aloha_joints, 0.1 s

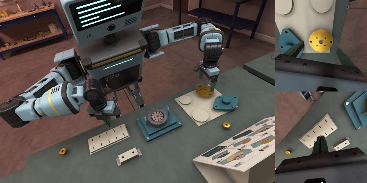R joints 126 43 -88 126 -82 93 -70, 397 -159 114, 0 0 -100, 46 89 0, 2. L joints 138 86 -106 123 92 -91 115, 384 421 79, 0 0 -100, -98 22 0, 110. Torso joints 379. Base. Camera 883 -104 676, -72 18 -67, 37 91 -16
[2.405, 1.503, -1.857, 2.152, 1.611, -1.590, 1.998, 1.00, 2.202, 0.759, -1.534, 2.199, -1.425, 1.620, -1.214, 0.02, 0.379, 0.000, 0.000, 0.000]

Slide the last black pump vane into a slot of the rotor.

[2.399, 1.502, -1.863, 2.151, 1.607, -1.583, 1.998, 1.00, 2.209, 0.648, -1.532, 2.131, -1.413, 1.612, -1.032, 0.00, 0.382, 0.000, 0.000, 0.000]
